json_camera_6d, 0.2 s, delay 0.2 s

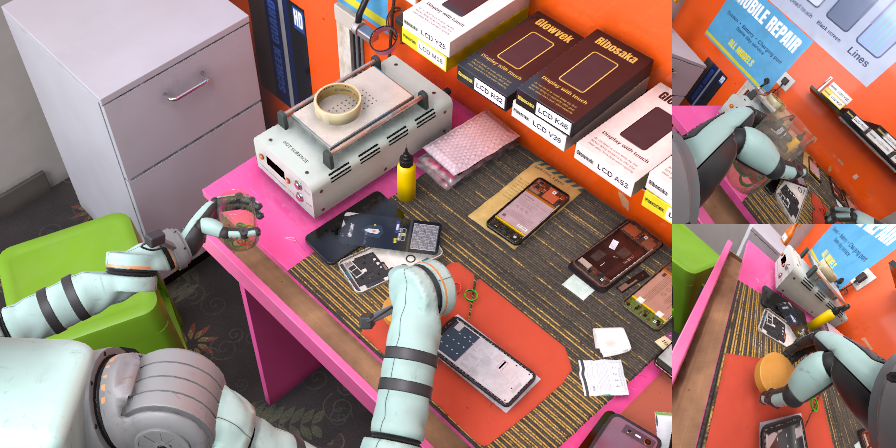R 100 129 1468, 6 63 77, -12 -76 64, 49, tips 13 8 105, 17 70 105, 3 70 105. L -124 -10 1468, 99 0 -10, -7 75 -65, 29, tips 13 -11 106, 18 -56 104, 4 -50 105. Camera 1262, -6 -63 -77
{"right": {"position": [0.100, 0.129, 1.468], "rotation": [-0.991, 0.131, -0.032, -0.122, -0.763, 0.635], "gripper": 0.049, "thumb": [0.013, 0.008, 0.105], "index": [0.017, 0.070, 0.105], "middle": [0.003, 0.070, 0.105]}, "left": {"position": [-0.124, -0.010, 1.468], "rotation": [-0.073, -0.656, -0.751, -0.070, 0.755, -0.653], "gripper": 0.029, "thumb": [0.013, -0.011, 0.106], "index": [0.018, -0.056, 0.104], "middle": [0.004, -0.050, 0.105]}}

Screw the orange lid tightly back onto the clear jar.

{"right": {"position": [0.067, 0.092, 1.443], "rotation": [-0.914, 0.346, -0.213, -0.402, -0.692, 0.600], "gripper": 0.035, "thumb": [0.016, 0.048, 0.093], "index": [0.017, 0.042, 0.098], "middle": [0.004, 0.054, 0.101]}, "left": {"position": [-0.124, -0.010, 1.468], "rotation": [-0.071, -0.656, -0.752, -0.070, 0.755, -0.652], "gripper": 0.015, "thumb": [0.015, -0.039, 0.102], "index": [0.017, -0.039, 0.099], "middle": [0.004, -0.042, 0.102]}}
